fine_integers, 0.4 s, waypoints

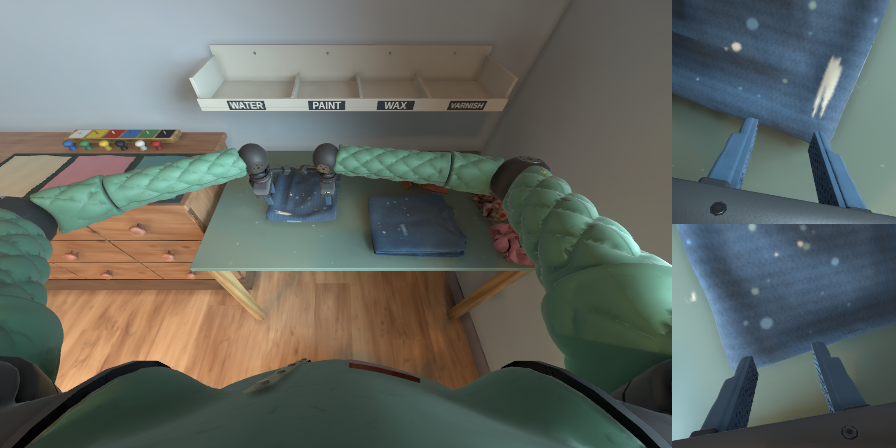R 754 31 861, 21 0 -98, 98 0 21, 48. L 751 251 861, 21 0 -98, -98 0 -21, 45. Base. Head 0 52. Camera 140 3 1480, 61 0 -79, 0 -100 0
75409,3106,86066,21075,21121,2331,4772,75150,25144,86073,-21116,21095,-2298,4505,0,0,0,5,9057

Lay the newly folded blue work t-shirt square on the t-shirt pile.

71898,3622,81865,21469,21495,1548,4772,71349,24971,82073,-21530,21502,-1552,5005,4,3,0,5,9052
